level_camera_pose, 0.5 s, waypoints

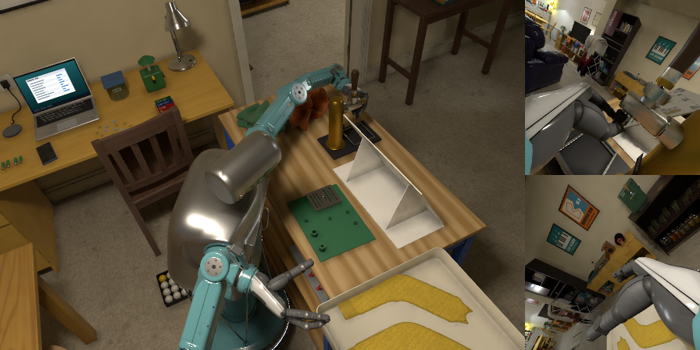R 21 814 407, 98 0 19, 19 29 -94, 96, tips 15 -12 123, 21 106 124, 4 106 125. L 260 1081 1298, -18 32 -93, -98 0 19, 2, tips 15 -35 124, 16 -57 125, 6 -45 63. Base. Camera 1223, -8 73 68, 99 11 0
R505704352598500519519529406096t500500500i500500500m500500500 L565770575482532407402500519002t500500500i500500500m500500500 B500500500

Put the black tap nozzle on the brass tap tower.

L565768575483532407402501519000t501486495i502514495
